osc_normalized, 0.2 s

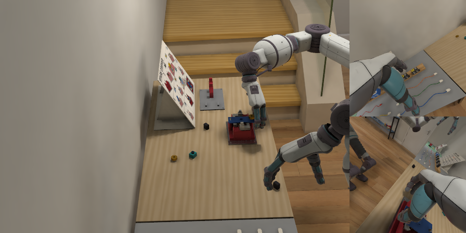R 627 -268 92, 0 -1 -100, -9 100 -1, 71, tips 24 7 154, 34 98 155, 9 98 155. L 614 430 350, 0 0 -100, -100 0 0, 119, tips 21 14 152, 30 -130 154, 6 -130 154. Base. Camera 872 1468 1257, 5 -84 -54, -100 -2 -7

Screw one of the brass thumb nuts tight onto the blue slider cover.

[0.056, 0.039, 0.000, 0.000, 0.000, 0.000, -0.01, -0.002, 0.019, -0.007, 0.000, 0.000, 0.000, 0.000, 0.000, 0.000, 0.000, 0.000, 0.000, 0.000, 0.000, 0.000, -1.00, 0.000, 0.000, 0.000, 0.000, 0.000, 0.000, 0.000, 0.000, 0.000, -0.001, -0.001, -0.001]
